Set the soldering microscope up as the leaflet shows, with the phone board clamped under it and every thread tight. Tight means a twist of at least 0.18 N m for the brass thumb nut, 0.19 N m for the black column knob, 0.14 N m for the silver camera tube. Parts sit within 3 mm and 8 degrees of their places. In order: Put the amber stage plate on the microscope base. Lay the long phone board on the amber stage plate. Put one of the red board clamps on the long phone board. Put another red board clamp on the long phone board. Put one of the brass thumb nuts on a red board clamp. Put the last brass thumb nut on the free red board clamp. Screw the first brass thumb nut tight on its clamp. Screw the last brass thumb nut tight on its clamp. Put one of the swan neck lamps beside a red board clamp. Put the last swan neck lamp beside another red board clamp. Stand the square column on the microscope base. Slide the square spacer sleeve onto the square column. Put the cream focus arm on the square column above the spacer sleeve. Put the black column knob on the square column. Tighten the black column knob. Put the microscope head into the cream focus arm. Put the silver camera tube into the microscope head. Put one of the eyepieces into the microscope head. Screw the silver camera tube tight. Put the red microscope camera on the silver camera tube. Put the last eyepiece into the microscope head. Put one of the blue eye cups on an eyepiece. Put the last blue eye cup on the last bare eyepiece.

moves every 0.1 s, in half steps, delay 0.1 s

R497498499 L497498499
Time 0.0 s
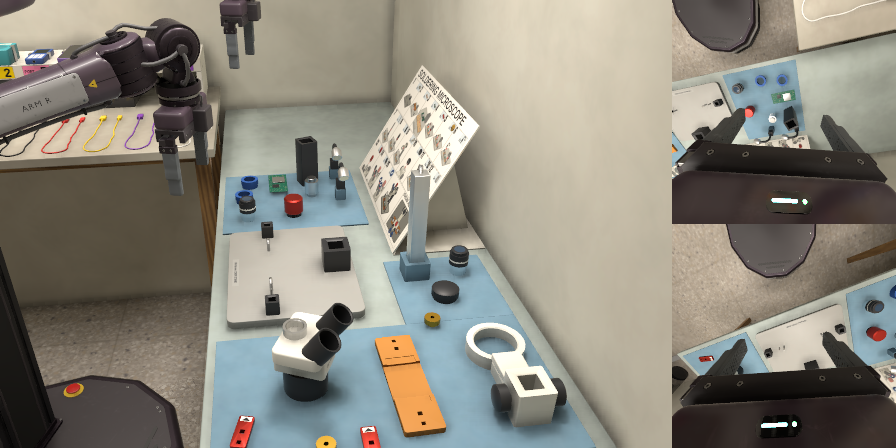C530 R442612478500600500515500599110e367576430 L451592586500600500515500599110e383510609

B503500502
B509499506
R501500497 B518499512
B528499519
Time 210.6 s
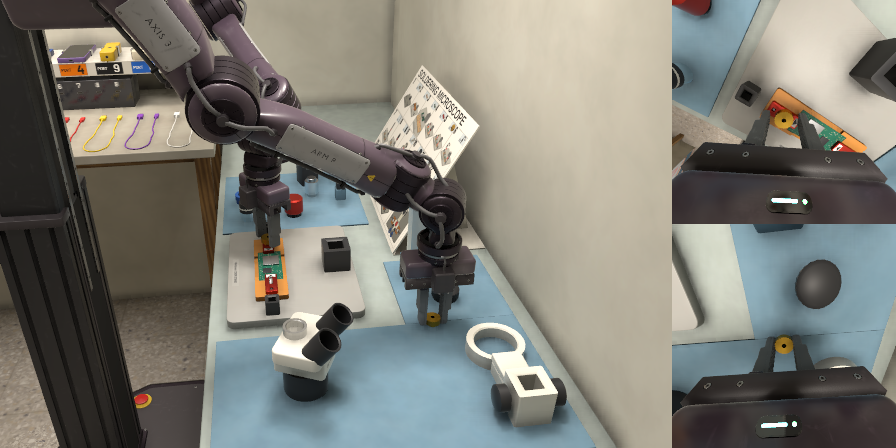C530 R542666451500600500599500513024e465566440 L469658504501600501560500420040e441563572

hold
L498498501500500500493
L498498501500500500493
L498500501500500500493
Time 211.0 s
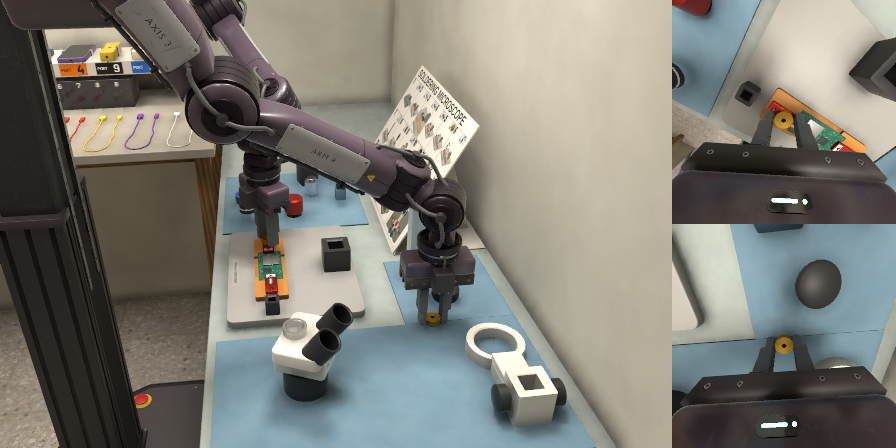C530 R542666451500600500599500513024e465566440 L469658504501600501560500420026e441563572

L499500498500500500493
hold
L499500498499500498493
L499500498499500498504
hold
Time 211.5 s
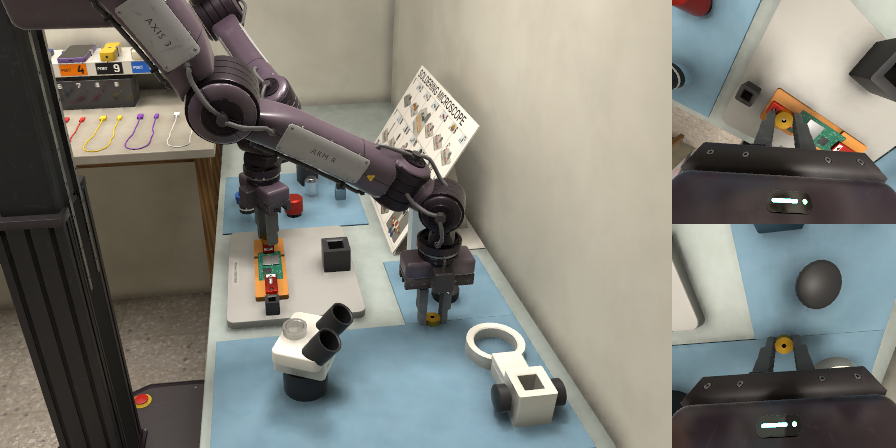C530 R542666451500600500599500513024e465566440 L469658504501600501560500420025e440563572

hold
L497498499500500500500
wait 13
L497498499500510500500
L499498498500538500500
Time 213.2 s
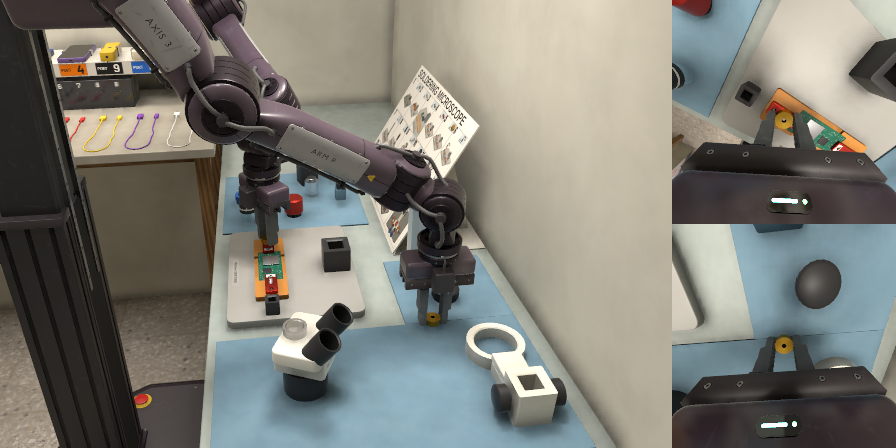C530 R542666451500600500599500513024e465567440 L468658504501600501554500416025e441563572

L500498500500566500500
L500498500500570500500
L500498500500552500504
L497498499500534500500
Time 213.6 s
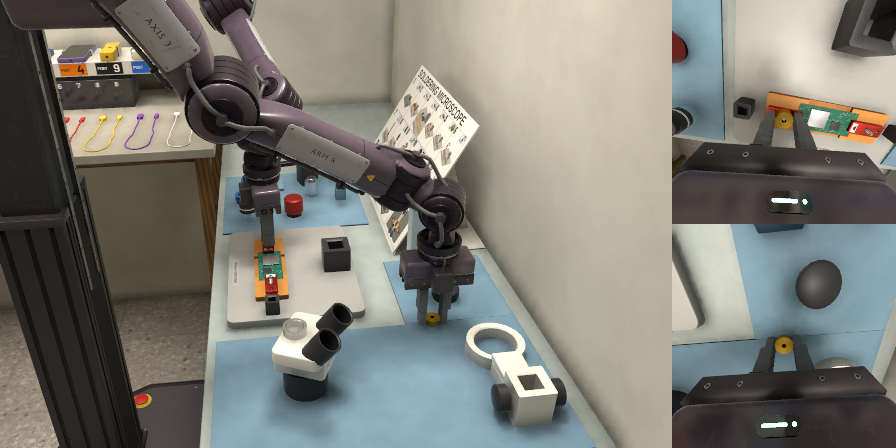C530 R542666451500600500599500513024e465566440 L469658504501600500515500401026e447559573

L498498501502528499500
L498500501502526499500
L498500501500524500504
L497500499500526500500
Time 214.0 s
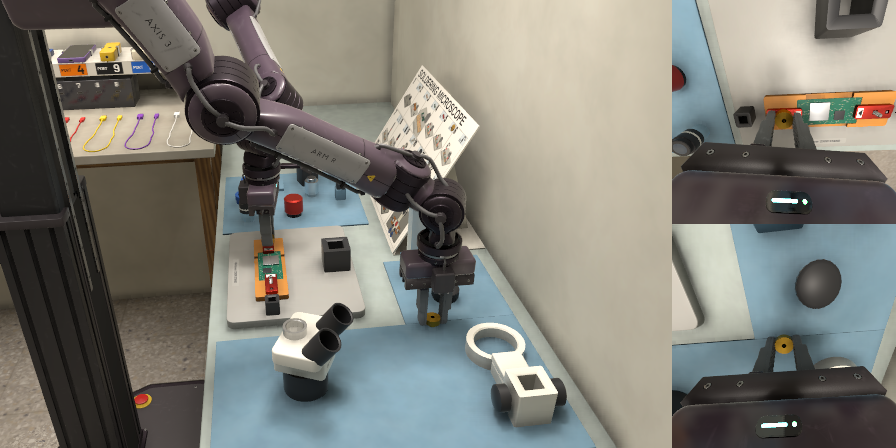C530 R542666451500600500599500513024e465566440 L469658504502600500493500400025e450558573

L497500499501526502500
L498498501501526502500
L500498500502534499500
L500498500502554499500
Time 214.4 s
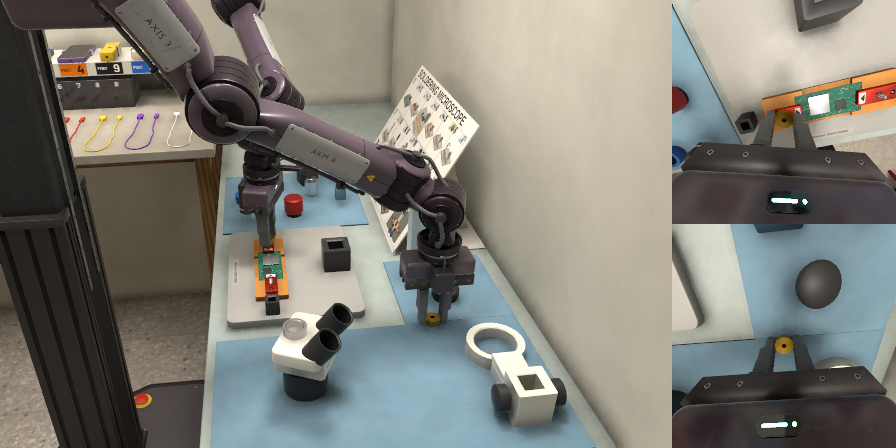C530 R542666451500600500599500513024e465566440 L469658504502600500473501404026e453556572

L497500499500570500500
L499500498500576500500
L497498499502576499500
L499498498502578499504
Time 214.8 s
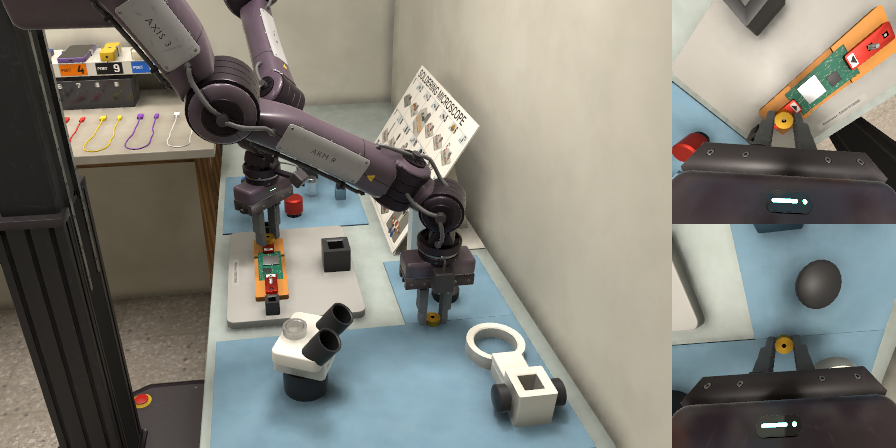C530 R542666451500600500599500513024e465566440 L468658504502600499426501433026e460552571

L499500498500480500500
hold
hold
hold
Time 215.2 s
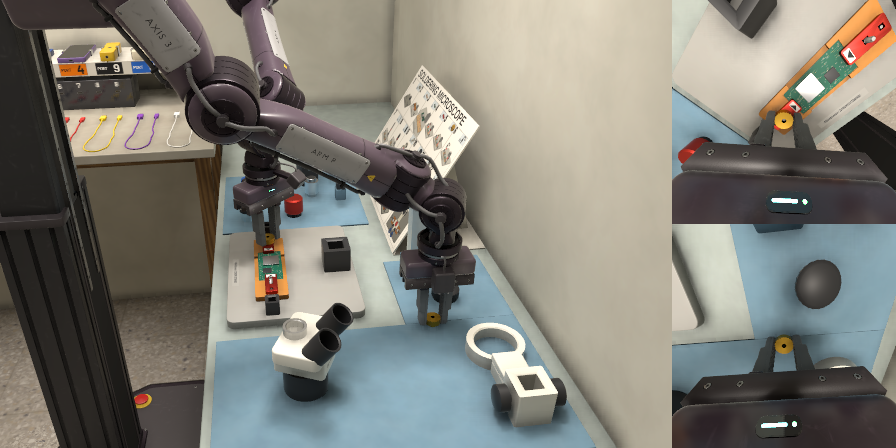C530 R542666451500600500599500513024e465567440 L469658504502600499432501427025e459552571

hold
L499500498500500500515
hold
L500498500
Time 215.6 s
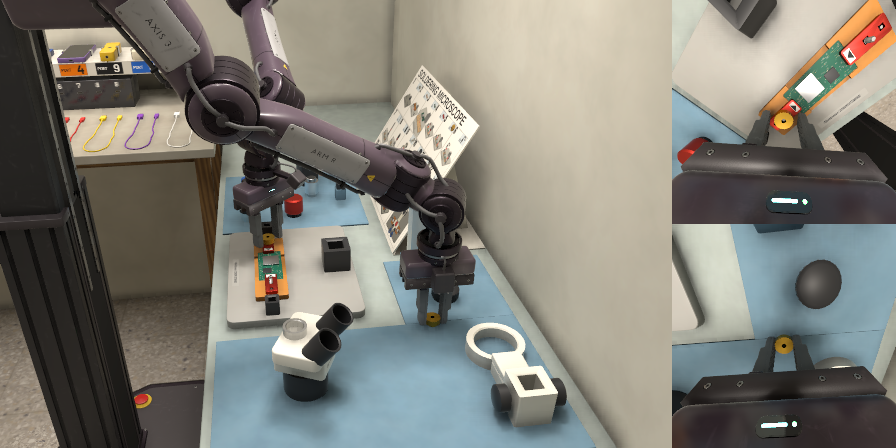C530 R542666451500600500599500513024e465566440 L469659504502600499431501427040e459552571

hold
hold
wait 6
L497500499500492500500
L497500499500470500500
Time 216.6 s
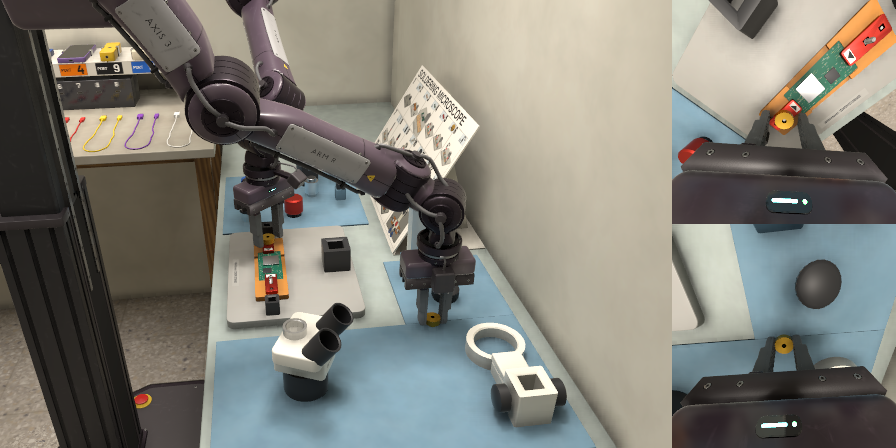C530 R542666451500600500599500513024e465566440 L469658504502600499433501425040e459553571

L497498499500448500500
L497498499500440500500
L498500501500440500500
L498500501500440500500
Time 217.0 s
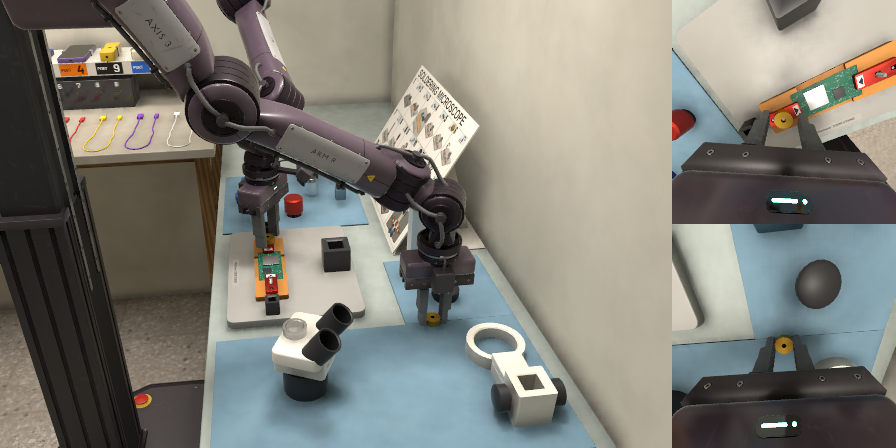C530 R542666451500600500599500513024e465566440 L468658504501600500471500404040e453556572

L498498501499448498500
L499498498499472498500
hold
L500500500
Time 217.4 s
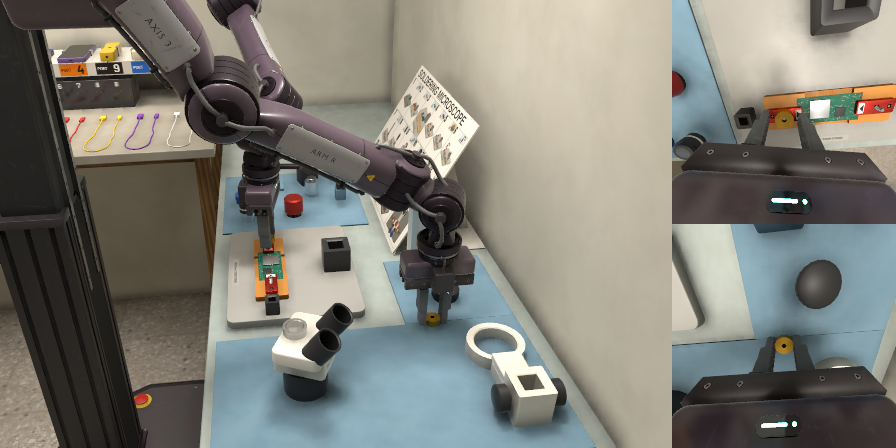C530 R542666451500600500599500513024e465566440 L469658504502600500495500400040e450558573

hold
hold
hold
hold
L499498498500500500460
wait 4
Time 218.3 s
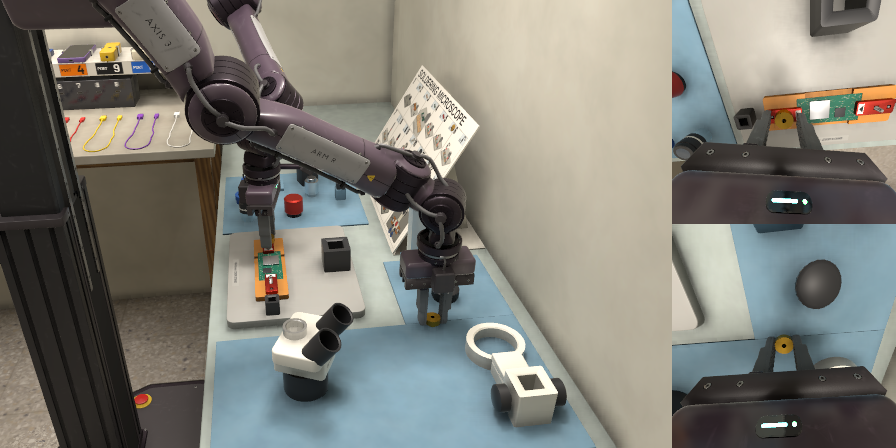C530 R542666451500600500599500513024e465566440 L469658504502600500494500400026e450558573

hold
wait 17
L498500501502502499500
L498500501502510499500
L498500501500520500500
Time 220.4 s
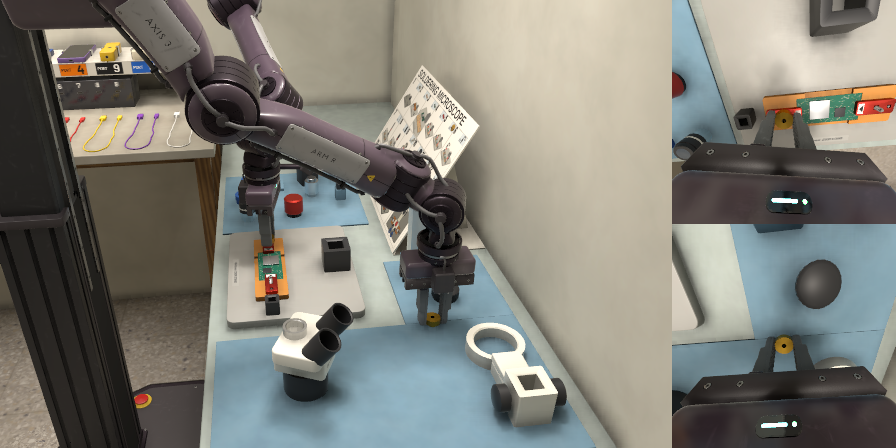C530 R542666451500600500599500513024e465566440 L469658504502600500492500400025e450557573

L497500499501522502500
L497498499501516502500
L497498499500510500500
L498498501500506500500
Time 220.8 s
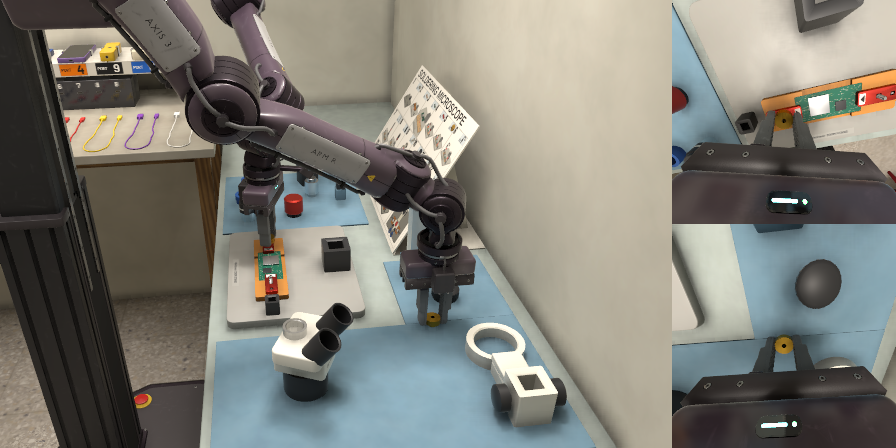C530 R542666451500600500599500513024e465566440 L469658504501600500480500402025e452557573

L497498499500506500500
L499498498502508499500
L499498498502508499500
L497498499500508500500
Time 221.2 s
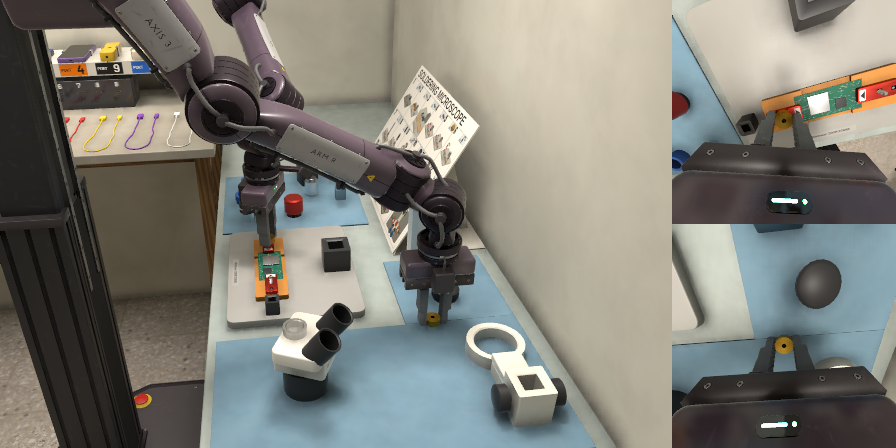C530 R542666451500600500599500513024e465567440 L469658504502600500475501403025e453556572

L497498499500508500500
L499498498500508500500
L499500498500514500500
L499500498500520500500
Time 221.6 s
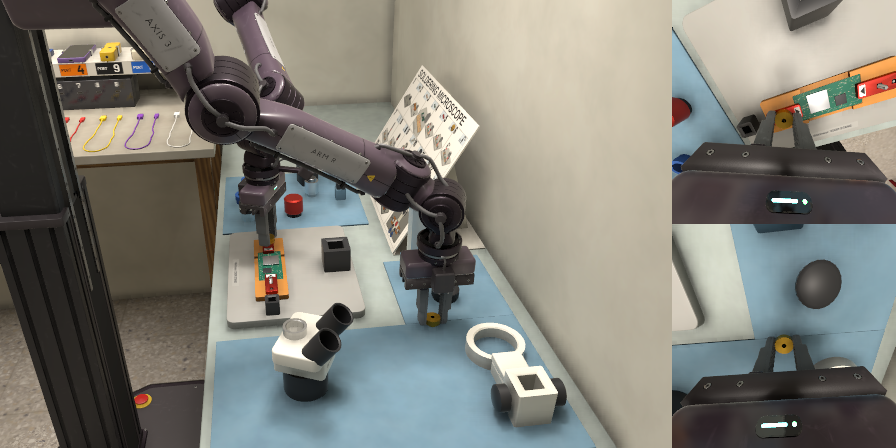C530 R542666451500600500599500513024e465566440 L469658504502600500468500405025e454556572

L499498498500520500500
L497498499500516500500
L497498499500512500500
L497498499500508500500
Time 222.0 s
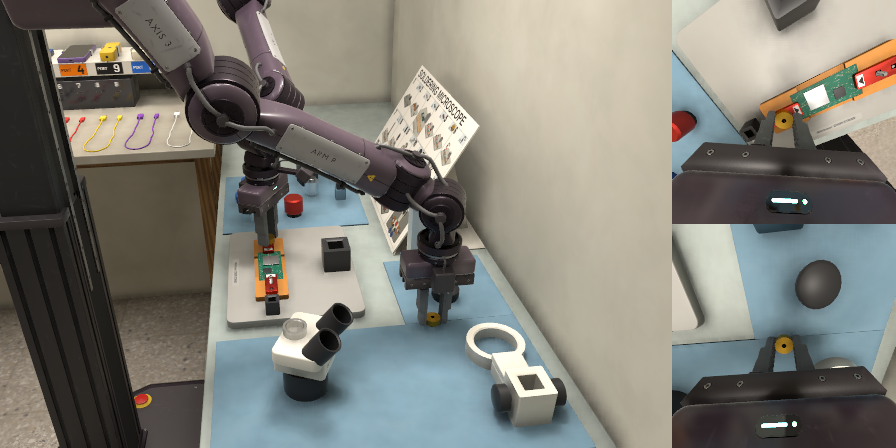C530 R542666451500600500599500513024e465566440 L469658504502600500456500410024e455555572

L497498499500508500500
L497498499500508500500
L497498499500508500500
L499498498500508500500
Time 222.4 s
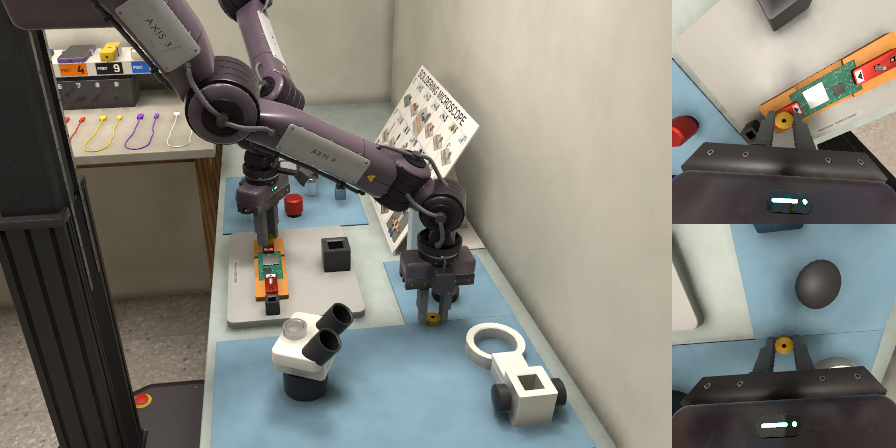C530 R542666451500600500599500513024e465567440 L469658504501600499452500412024e456554572

L499498498502508499500
L497498499500498500500
hold
hold
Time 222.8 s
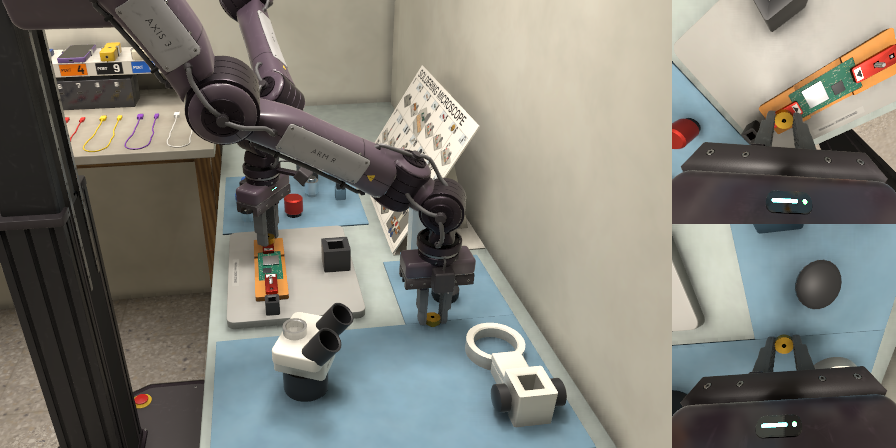C530 R542666451500600500599500513024e465567440 L469658504501600500452500413024e456554572

hold
hold
L497498499500500500515
hold
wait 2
